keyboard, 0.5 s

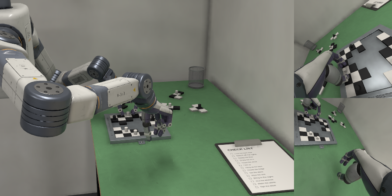R 22 528 1101, 0 100 0, 60 0 80, 30, tips 15 24 124, 24 70 125, 6 69 125, -10 40 66, -21 39 60. L -79 599 1462, 3 100 -1, -95 3 -32, 30, tips 15 -24 124, 24 -69 125, 6 -70 125, -10 -40 66, -21 -39 59. Base. Camera 1432, 0 35 94, 100 0 0

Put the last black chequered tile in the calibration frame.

L> d3 r18 w3 e1
